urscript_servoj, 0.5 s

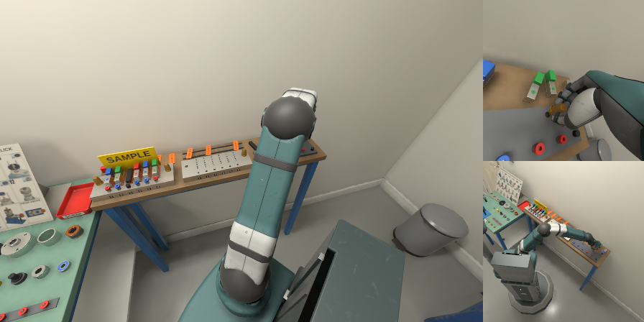R joints 77 29 89 25 0, 215 -622 68, 0 0 -100, 22 -98 0, 14, tips 15 30 124, 24 58 126, 6 59 125. Torso joints 544. Base. Head -53 44. Camera -11 107 600, 43 -57 -69, -80 -60 0
servoj([1.3499, 0.5014, 1.5505, 0.4449, -0.0008])
rq_move(218)
set_thumb([0.015, 0.030, 0.124])
set_index([0.024, 0.058, 0.126])
set_middle([0.006, 0.059, 0.125])
set_torso([0.544])
set_base([0.000, 0.000, 0.0000])
set_head([-0.9239, 0.7677])

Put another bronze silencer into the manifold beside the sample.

servoj([1.1962, 0.2617, 1.7720, 0.4633, 0.0003])
rq_move(255)
set_thumb([0.016, 0.040, 0.122])
set_index([0.023, 0.052, 0.124])
set_middle([0.006, 0.055, 0.123])
set_base([0.000, 0.000, 0.0004])
